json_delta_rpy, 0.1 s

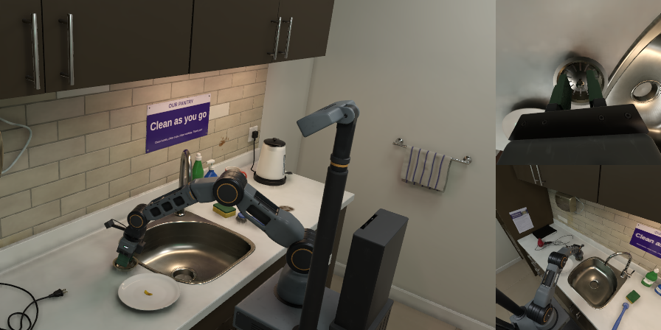R 623 242 934, 26 12 -96, 40 -92 0, 28. Camera -461 1254 1888, 49 -80 -36, -82 -56 11

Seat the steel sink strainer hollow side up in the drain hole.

{"arm": {"position": {"x": -0.1, "y": 0.0, "z": -0.9}}}
